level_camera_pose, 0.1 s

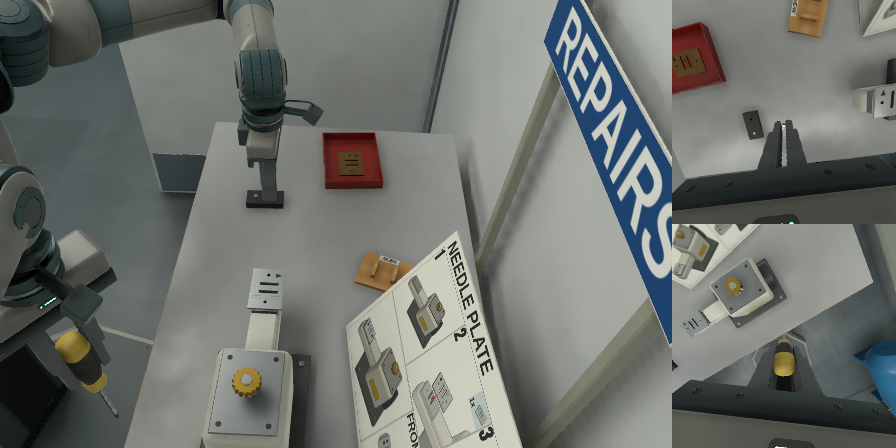R -260 578 286, 0 100 0, -65 0 -76, 29. L -94 742 730, 0 100 0, -3 0 -100, 8. Base. Camera 870, 3 75 66, 100 -4 0
R435645321500600500435500424029 L477686432500600500497500400008 B500500500

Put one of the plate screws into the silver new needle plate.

R435645321500600500435500424000 L477682423500600500497500400000
